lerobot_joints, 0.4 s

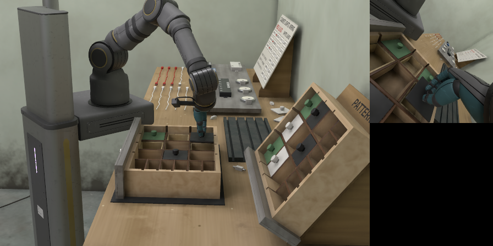R joints 66 47 -31 86 45 91 -158, 149 -374 101, 5 2 -100, 67 74 5, 9, tips 12 29 105, 18 49 105, 3 52 105. Torso joints 579. Base. Camera -740 -1425 593, 59 74 -32, 79 -62 1
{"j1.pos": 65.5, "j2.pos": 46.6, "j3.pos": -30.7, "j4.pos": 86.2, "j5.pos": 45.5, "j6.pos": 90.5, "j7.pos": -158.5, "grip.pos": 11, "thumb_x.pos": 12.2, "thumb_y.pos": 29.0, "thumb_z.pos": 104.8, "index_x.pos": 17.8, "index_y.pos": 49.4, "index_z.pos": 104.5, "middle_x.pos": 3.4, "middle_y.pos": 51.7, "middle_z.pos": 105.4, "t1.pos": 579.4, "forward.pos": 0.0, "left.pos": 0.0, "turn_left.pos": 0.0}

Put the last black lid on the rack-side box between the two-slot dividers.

{"j1.pos": 65.8, "j2.pos": 47.6, "j3.pos": -30.3, "j4.pos": 86.3, "j5.pos": 45.9, "j6.pos": 89.5, "j7.pos": -159.0, "grip.pos": 0, "thumb_x.pos": 14.0, "thumb_y.pos": 47.5, "thumb_z.pos": 98.3, "index_x.pos": 17.0, "index_y.pos": 40.0, "index_z.pos": 100.8, "middle_x.pos": 4.0, "middle_y.pos": 42.3, "middle_z.pos": 101.4, "t1.pos": 579.4, "forward.pos": 0.2, "left.pos": -0.1, "turn_left.pos": 0.0}
